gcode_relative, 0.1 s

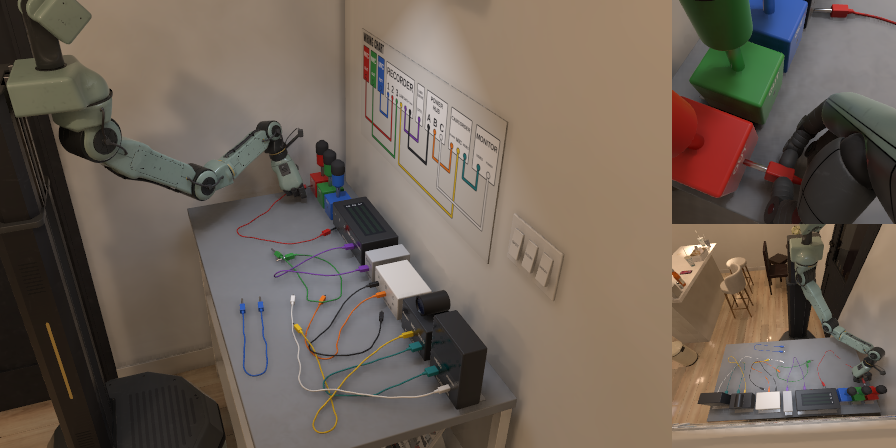R 709 377 825, 36 47 -81, 0 -87 -50, 1, tips 23 41 128, 26 69 131, 8 54 76, -14 51 68. Base. Camera 212 -1566 1894, 26 81 -52, 95 -32 -1

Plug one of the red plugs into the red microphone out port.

G91 G1 X1.6 Y0.1 Z0.2 A0.0 B0.0 C0.0 S0.0
